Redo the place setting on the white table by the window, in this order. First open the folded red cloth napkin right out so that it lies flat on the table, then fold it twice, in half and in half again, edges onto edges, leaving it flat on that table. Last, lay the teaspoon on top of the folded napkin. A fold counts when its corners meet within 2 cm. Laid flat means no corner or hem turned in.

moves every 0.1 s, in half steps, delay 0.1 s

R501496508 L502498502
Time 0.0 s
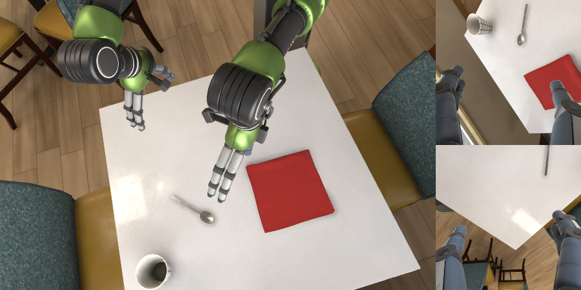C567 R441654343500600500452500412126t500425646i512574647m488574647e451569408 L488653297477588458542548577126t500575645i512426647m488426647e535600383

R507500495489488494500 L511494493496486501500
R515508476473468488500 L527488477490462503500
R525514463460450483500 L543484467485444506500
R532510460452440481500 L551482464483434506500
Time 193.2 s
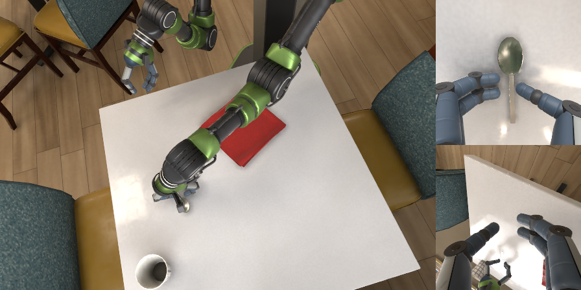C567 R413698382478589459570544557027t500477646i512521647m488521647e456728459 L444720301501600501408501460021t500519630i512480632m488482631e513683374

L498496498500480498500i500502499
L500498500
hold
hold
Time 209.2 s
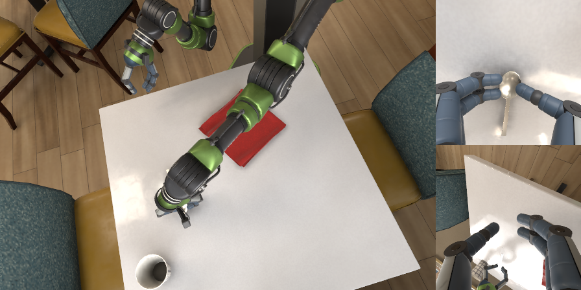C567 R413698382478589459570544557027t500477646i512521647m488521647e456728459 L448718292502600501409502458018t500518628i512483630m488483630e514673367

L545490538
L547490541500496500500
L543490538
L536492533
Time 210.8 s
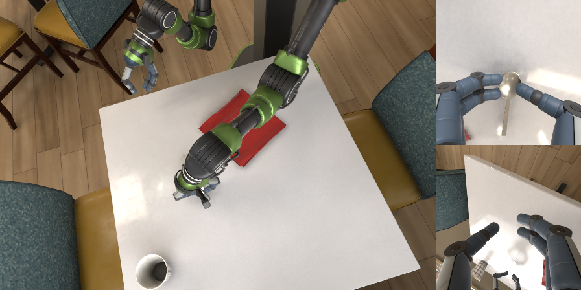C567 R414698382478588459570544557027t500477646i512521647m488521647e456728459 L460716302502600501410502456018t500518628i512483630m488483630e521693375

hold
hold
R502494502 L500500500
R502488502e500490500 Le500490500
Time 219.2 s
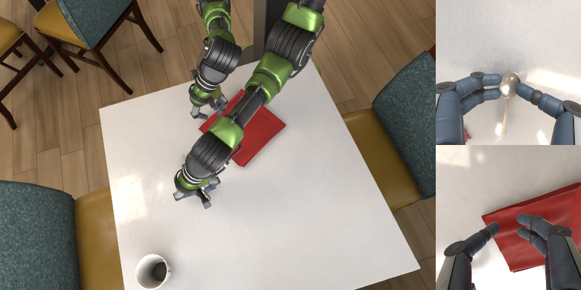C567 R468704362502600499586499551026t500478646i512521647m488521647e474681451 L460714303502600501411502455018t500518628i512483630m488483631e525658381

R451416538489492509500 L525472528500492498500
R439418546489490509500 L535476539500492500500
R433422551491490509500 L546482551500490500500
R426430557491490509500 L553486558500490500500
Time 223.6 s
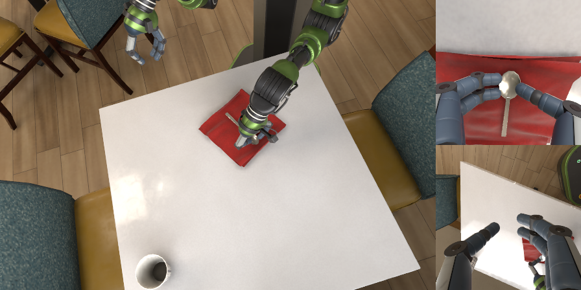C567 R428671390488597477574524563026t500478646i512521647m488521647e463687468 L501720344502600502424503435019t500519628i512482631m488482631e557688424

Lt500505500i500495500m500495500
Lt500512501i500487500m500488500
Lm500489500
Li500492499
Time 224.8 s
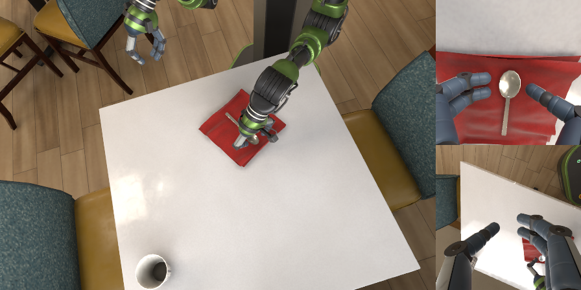C567 R428671390488597477574524563026t500478646i512521647m488521647e463687468 L501718344502600502424503435046t500532629i512469631m488469631e557688424

L510426497
L521412491498500500500
L534404484498498500500
L556400477500496500500
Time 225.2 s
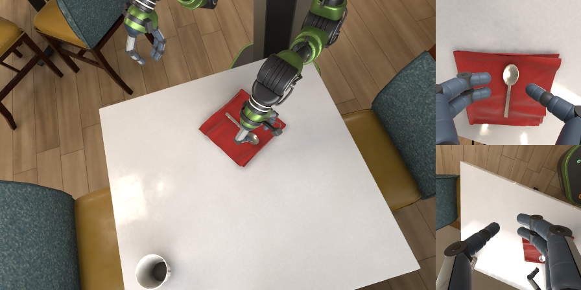C567 R428671390488597477574524563026t500478646i512521647m488521647e463687468 L503706343502600501424502435046t500532629i512469631m488469631e555688421

L574404472500494500500
L589412468500492500500
L595422466500492502500
L597432467500492500500
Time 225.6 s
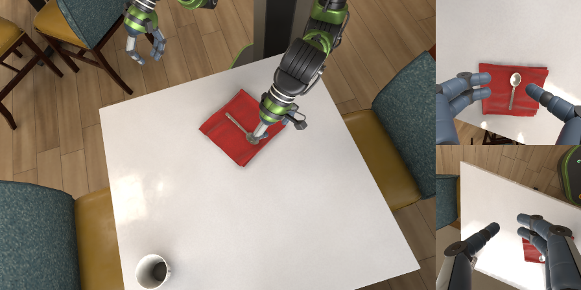C567 R428671390488597477574524563026t500478646i512521647m488521647e463687468 L518688337501600501427501432046t500532629i512469631m488469631e555685411

L598442465498492500500
L600452465500492500500
L597460467500492500500
L570474477
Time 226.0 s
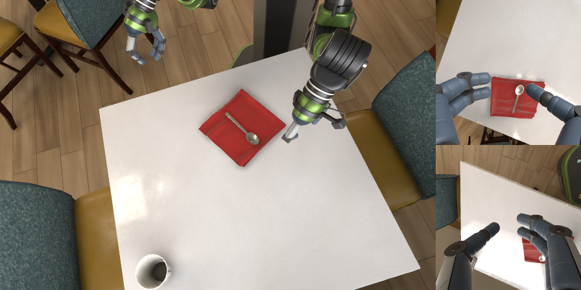C567 R428671390488597477574524563026t500478646i512521647m488521647e463687468 L535679330500600500430500428046t500532629i512469631m488469631e560683404

hold
hold
hold
L500498502
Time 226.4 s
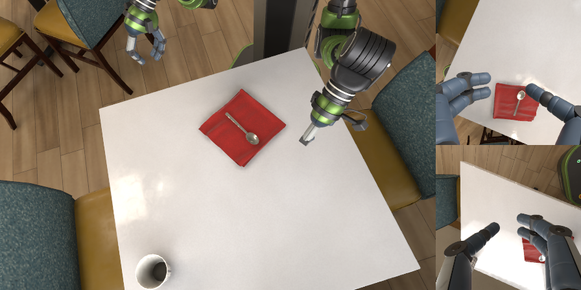C567 R428671390488597477574524563026t500478646i512521647m488521647e463687468 L540678329500600500431500427046t500532629i512469631m488469631e561682402

hold
hold
hold
hold
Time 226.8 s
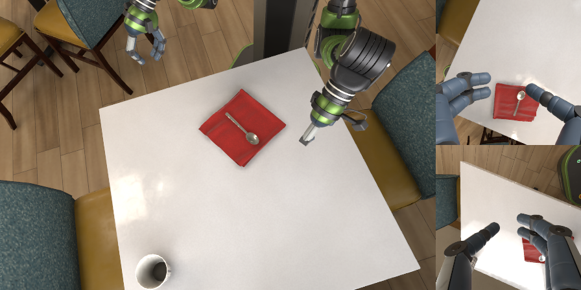C567 R428671390488597477574524563026t500478646i512521647m488521647e463687468 L540678329500600500431500427046t500532629i512469631m488469631e561682402

hold
hold
hold
hold
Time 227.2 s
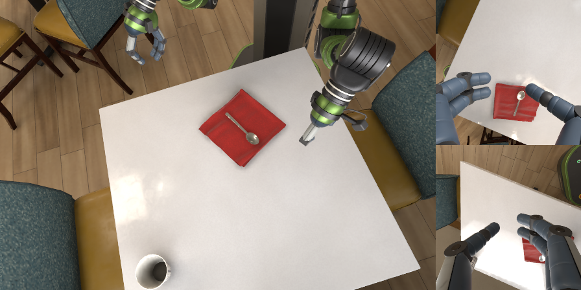C567 R428671390488597477574524563026t500478646i512521647m488521647e463687468 L540678329500600500431500427046t500532629i512469631m488469631e561682402

hold
hold
hold
hold
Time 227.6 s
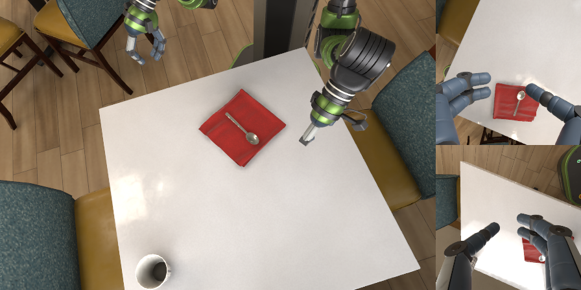C567 R428671390488597477574524563026t500478646i512521647m488521647e463687468 L540678329500600500431500427046t500532629i512469631m488469631e561682402

done
